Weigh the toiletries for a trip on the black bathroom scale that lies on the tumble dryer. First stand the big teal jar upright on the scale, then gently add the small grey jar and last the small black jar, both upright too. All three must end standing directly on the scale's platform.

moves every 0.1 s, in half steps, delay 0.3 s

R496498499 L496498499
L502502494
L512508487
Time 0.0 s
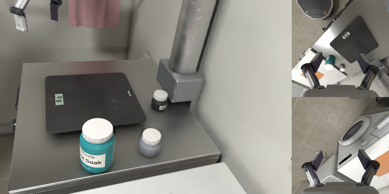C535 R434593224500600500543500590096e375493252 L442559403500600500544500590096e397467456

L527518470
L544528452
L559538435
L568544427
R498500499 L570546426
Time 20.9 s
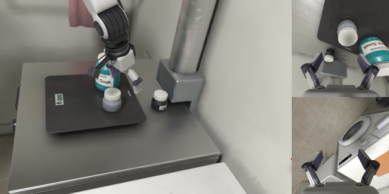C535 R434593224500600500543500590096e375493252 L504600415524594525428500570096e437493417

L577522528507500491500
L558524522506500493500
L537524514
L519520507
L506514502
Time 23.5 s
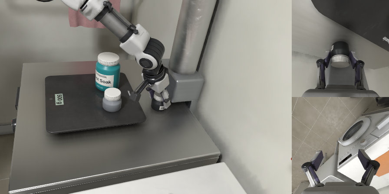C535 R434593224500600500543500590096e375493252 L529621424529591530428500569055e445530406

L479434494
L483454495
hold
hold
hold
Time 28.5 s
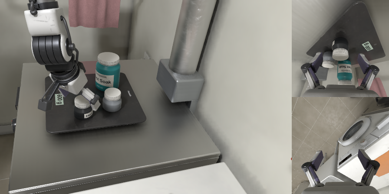C535 R434593224500600500543500590096e375493252 L468604393518591538410500544096e430480390

L476426458
L483446470
L490470485
L495486495
hold
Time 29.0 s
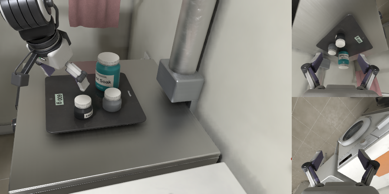C535 R434593224500600500543500590096e375493252 L462581381519590538410500544096e416464380

hold
hold
hold
hold
L498500501
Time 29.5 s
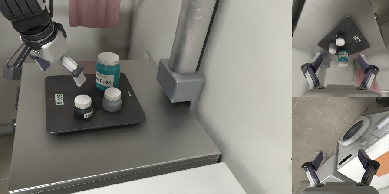C535 R434593224500600500543500590096e375493252 L461579380518591538410500544096e414463380

L499502502
hold
hold
hold
hold
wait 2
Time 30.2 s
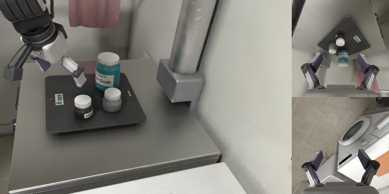C535 R434593224500600500543500590096e375493252 L462580380518591538410499544096e415463380

hold
hold
hold
hold
hold
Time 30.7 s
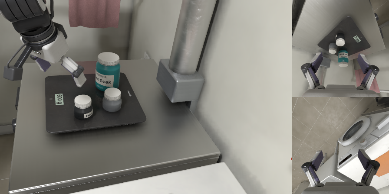C535 R434593224500600500543500590096e375493252 L462580380518591538410500544096e415463380

hold
hold
hold
hold
hold
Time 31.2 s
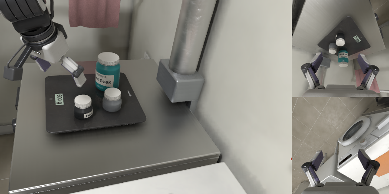C535 R434593224500600500543500590096e375493252 L462580380518591538410500544096e415463380

done
